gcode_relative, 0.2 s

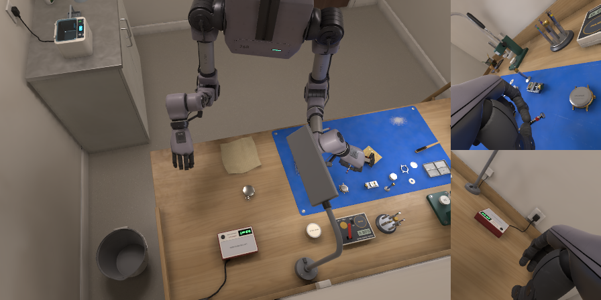R 484 -225 171, 26 0 -97, 91 34 24, 30, tips 15 24 124, 22 69 125, 5 69 125, -13 70 122, -33 71 109. L 357 443 45, -16 19 -97, -26 -95 -15, 0, tips 16 -38 109, 21 -52 109, 5 -45 63, -12 -42 56, -28 -39 51. Base. Camera 965 -44 1178, -48 -4 -88, -13 99 2

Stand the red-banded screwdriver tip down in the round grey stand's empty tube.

T1 G91 G1 X0.0 Y0.0 Z0.0 A0.0 B0.0 C0.0 S30.3
T2 G91 G1 X-0.5 Y-0.4 Z8.0 A0.5 B-1.5 C0.0 S0.4
